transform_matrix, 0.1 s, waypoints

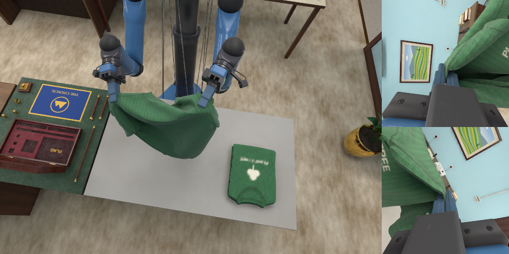R 622 -171 658, 94 28 -22, 30 -30 90, 6. L 645 152 757, 91 -35 -21, -20 6 -98, 7. Base. Camera 997 134 1396, -39 -1 -92, -13 99 4
right matrix: -0.183 0.299 0.937 0.622 0.912 -0.304 0.276 -0.171 0.367 0.904 -0.217 0.658; gripper: 0.006
left matrix: -0.353 -0.203 0.914 0.645 -0.936 0.065 -0.347 0.152 0.011 -0.977 -0.212 0.757; gripper: 0.007
base: 0.000 0.000 0.000

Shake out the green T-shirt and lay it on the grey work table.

right matrix: -0.136 0.272 0.953 0.630 0.976 -0.131 0.177 -0.179 0.172 0.953 -0.248 0.711; gripper: 0.000
left matrix: -0.220 -0.229 0.948 0.641 -0.975 0.049 -0.215 0.164 0.003 -0.972 -0.234 0.756; gripper: 0.006
base: 0.000 0.000 -0.001
